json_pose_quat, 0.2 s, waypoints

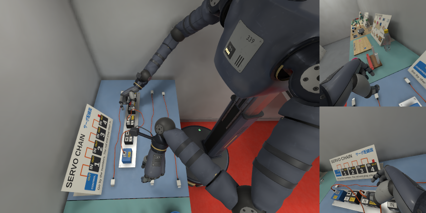R 533 -165 845, 19 83 -52, 96 -27 -9, 18, tips 15 24 125, 15 70 125, 6 43 74, -10 40 66, -21 39 60. L 491 222 921, 35 -7 -93, -19 -98 0, 17, tips 15 -24 125, 15 -69 126, 7 -43 74, -10 -40 66, -22 -39 59. Base. Camera 471 370 1560, -15 -57 -81, -98 22 2
{"right": {"position": [0.533, -0.165, 0.845], "rotation": [0.323, -0.709, -0.509, -0.365], "gripper": 0.018, "thumb": [0.015, 0.024, 0.125], "index": [0.015, 0.070, 0.125], "middle": [0.006, 0.043, 0.074], "ring": [-0.010, 0.040, 0.066], "little": [-0.021, 0.039, 0.060]}, "left": {"position": [0.491, 0.222, 0.921], "rotation": [0.018, 0.979, -0.091, 0.181], "gripper": 0.017, "thumb": [0.015, -0.024, 0.125], "index": [0.015, -0.069, 0.126], "middle": [0.007, -0.043, 0.074], "ring": [-0.010, -0.040, 0.066], "little": [-0.022, -0.039, 0.059]}, "base": [0.000, 0.000, 0.000]}

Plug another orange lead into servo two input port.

{"right": {"position": [0.533, -0.166, 0.846], "rotation": [0.324, -0.709, -0.508, -0.366], "gripper": 0.017, "thumb": [0.015, 0.023, 0.125], "index": [0.015, 0.069, 0.125], "middle": [0.006, 0.044, 0.074], "ring": [-0.010, 0.040, 0.065], "little": [-0.021, 0.039, 0.059]}, "left": {"position": [0.489, 0.220, 0.922], "rotation": [0.017, 0.980, -0.092, 0.178], "ring": [-0.010, -0.040, 0.065]}}
